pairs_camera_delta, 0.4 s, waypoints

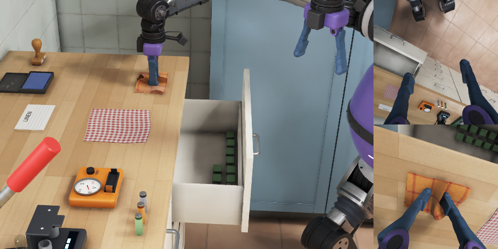R -95 -135 1796, -1 85 52, -7 52 -85, 22. L 292 -142 1364, -1 85 53, 66 40 -64, 100. Camera 1103, 1 -85 -52

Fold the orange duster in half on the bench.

R: position x=+3 y=+4 z=+3 rotation rx=+0.1 ry=+0.1 rz=-0.3 grip=-14 | L: position x=-1 y=+0 z=+0
